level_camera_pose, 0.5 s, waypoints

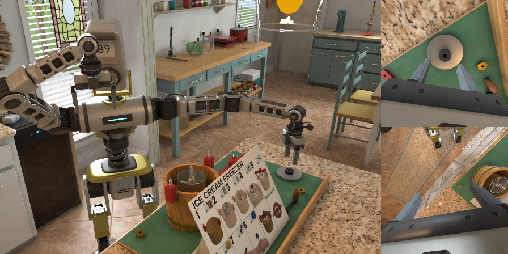R -319 398 1043, 0 100 0, 94 0 33, 110. L 439 723 1269, 0 100 0, 20 0 -98, 60. Base. Camera 824, 0 41 91, 100 0 0
R420599511500600500594500533110 L610681567500600500520500402060 B500500500

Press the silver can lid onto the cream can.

L610687567500600500520500402056
